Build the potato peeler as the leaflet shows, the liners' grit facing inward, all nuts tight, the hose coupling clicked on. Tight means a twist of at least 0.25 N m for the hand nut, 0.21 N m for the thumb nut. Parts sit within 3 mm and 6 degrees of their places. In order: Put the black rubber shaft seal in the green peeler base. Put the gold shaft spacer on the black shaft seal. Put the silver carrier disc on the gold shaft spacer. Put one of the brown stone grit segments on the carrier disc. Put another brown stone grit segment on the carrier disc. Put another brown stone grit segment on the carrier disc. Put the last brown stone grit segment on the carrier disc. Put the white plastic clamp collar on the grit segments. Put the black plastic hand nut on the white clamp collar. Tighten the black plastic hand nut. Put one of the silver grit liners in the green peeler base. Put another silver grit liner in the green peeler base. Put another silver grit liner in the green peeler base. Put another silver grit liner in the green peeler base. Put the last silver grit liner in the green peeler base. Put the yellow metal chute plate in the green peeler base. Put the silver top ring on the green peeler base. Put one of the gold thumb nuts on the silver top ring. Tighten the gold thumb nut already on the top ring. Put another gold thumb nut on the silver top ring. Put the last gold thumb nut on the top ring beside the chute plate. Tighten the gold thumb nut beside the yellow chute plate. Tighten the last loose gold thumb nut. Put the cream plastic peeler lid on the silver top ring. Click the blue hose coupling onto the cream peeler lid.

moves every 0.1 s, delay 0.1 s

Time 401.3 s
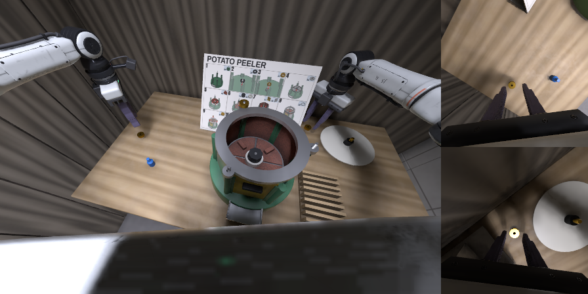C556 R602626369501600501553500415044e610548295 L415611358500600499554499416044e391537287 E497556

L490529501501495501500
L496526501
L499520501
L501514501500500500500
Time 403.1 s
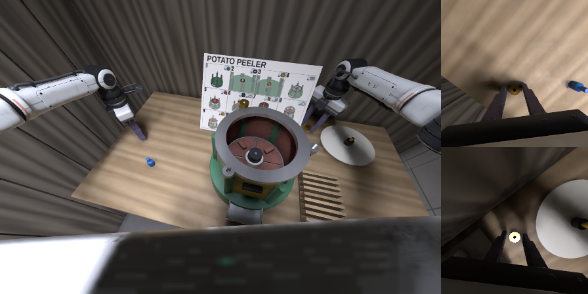C556 R602633369501600500554500416044e608551296 L413631359499600499558500418044e393546288 E497556

R500504500 L500504500
R500502500 L501503500
hold
R501501500
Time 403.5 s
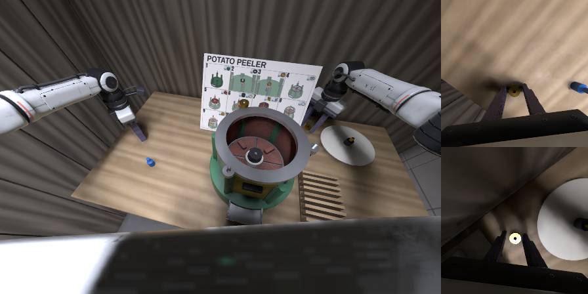C556 R602634369501600500554500416044e607551296 L413633359499600499558500418044e393547288 E497556

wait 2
R500501499500499500492 L499500500500500500492
R500501499500498500460 L499500500500500500460
R500501499500499500460 L499500500500500500460
R500501499500500500460 L500500500500500500460
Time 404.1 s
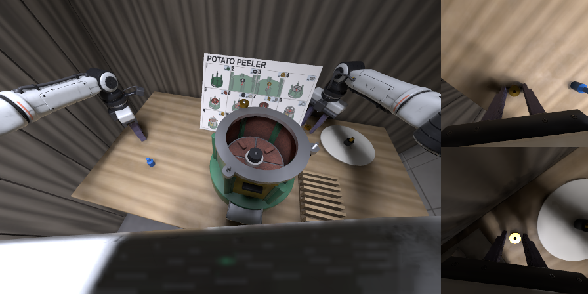C556 R602634369501600500555500417032e608551296 L413633359500600499558500418030e393547288 E497556

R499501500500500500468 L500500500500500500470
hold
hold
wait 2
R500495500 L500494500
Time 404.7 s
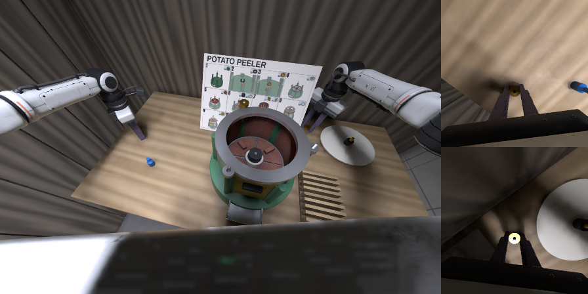C556 R602634369501600500555499417029e608551296 L413633359500600500558500418027e393547288 E497556

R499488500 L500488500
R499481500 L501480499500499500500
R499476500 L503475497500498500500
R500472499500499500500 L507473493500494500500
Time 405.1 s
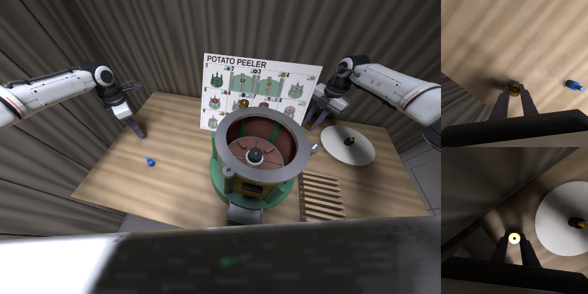C556 R602627369501600500555500417029e610548295 L413625358499600500559500419027e391543287 E497556

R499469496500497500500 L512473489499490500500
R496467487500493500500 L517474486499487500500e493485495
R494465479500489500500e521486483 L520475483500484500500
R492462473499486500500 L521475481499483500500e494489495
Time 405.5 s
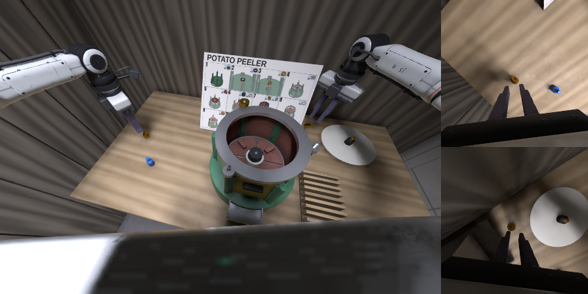C556 R601612363502600501563500423002e617542290 L420612352499600500573501432012e387536284 E497556

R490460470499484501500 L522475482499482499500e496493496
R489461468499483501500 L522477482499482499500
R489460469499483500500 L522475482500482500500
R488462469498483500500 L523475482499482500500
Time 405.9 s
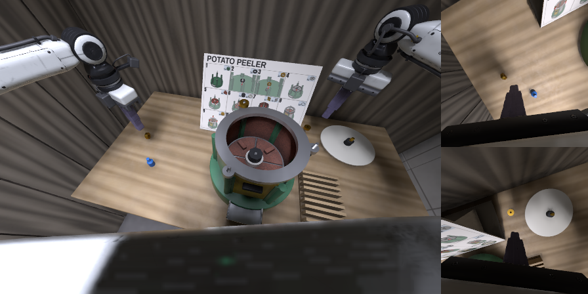C556 R596593348502600502582500443000e625536281 L431601344499600500591501458000e386533282 E497556

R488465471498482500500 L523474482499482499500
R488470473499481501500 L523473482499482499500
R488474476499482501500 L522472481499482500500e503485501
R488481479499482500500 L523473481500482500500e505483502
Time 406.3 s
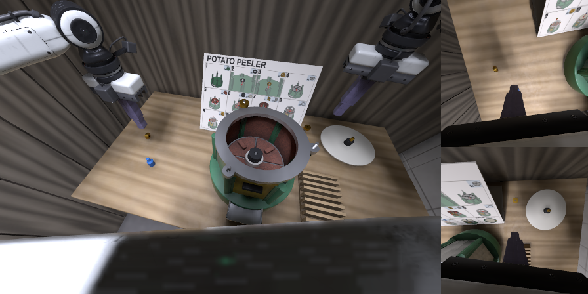C556 R591581338501600502594500465000e628533276 L439590337500600500598500480000e386528283 E497556

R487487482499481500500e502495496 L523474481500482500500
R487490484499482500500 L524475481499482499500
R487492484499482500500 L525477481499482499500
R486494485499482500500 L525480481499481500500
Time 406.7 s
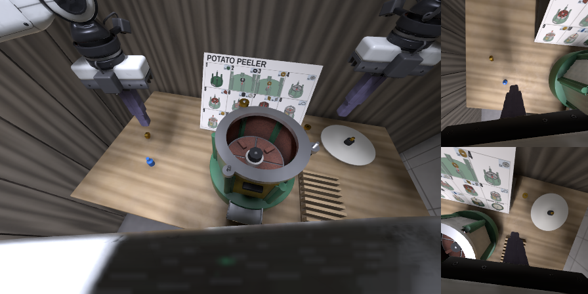C556 R586575330501600502600499492000e629531274 L450579328500600500600500508000e389521284 E497556

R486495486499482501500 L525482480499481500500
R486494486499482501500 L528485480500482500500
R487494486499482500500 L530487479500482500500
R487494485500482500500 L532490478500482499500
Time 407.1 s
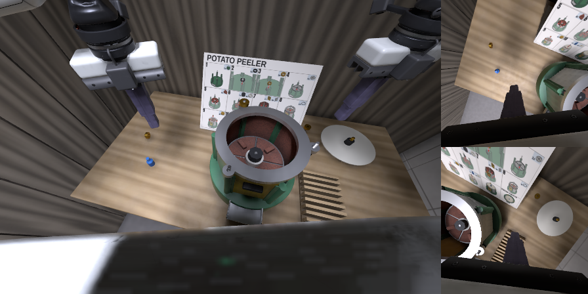C556 R580573324501600501598499520000e629530274 L461572319500600500594500535000e395516287 E497556

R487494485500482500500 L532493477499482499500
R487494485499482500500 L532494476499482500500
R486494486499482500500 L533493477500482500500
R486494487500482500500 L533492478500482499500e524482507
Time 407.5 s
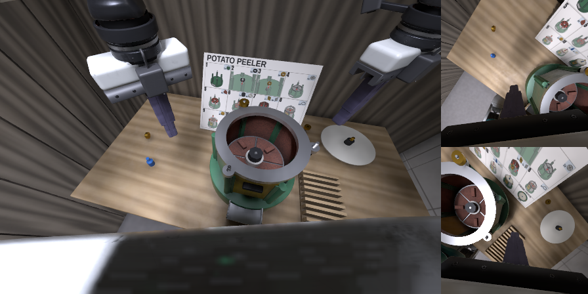C556 R575570317501600501589499546000e628530275 L476569308499600500580501559000e404510292 E497556

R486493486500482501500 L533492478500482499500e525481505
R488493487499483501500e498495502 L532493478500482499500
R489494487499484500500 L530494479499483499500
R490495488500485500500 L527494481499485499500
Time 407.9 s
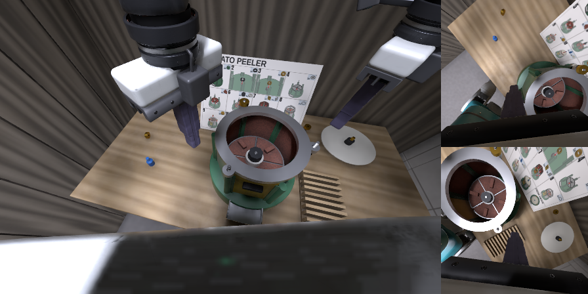C556 R569567312500600501574499568000e627527276 L489565299500600500562500579000e416502294 E497556

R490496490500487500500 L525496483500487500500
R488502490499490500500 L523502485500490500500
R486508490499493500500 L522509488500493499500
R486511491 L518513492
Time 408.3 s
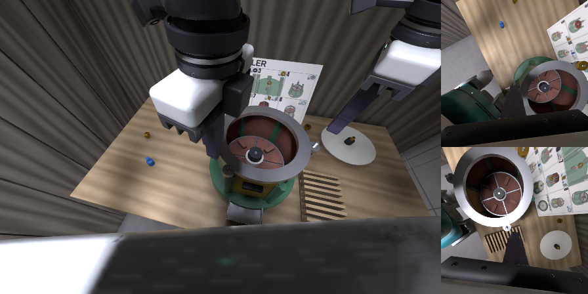C556 R564568307500600501562499579000e626527278 L500566292500600500548500588000e426498295 E497556

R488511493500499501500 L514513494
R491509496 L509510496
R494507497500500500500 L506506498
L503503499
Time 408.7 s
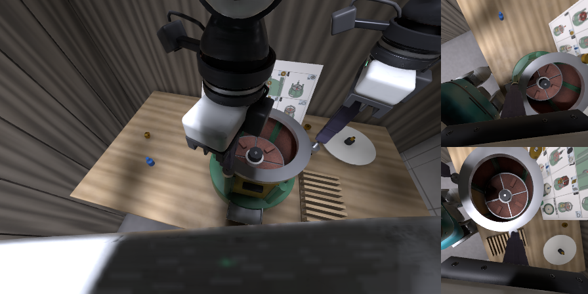C556 R560572305500600501561500579000e625528280 L504570290500600500548500588000e431499296 E497556

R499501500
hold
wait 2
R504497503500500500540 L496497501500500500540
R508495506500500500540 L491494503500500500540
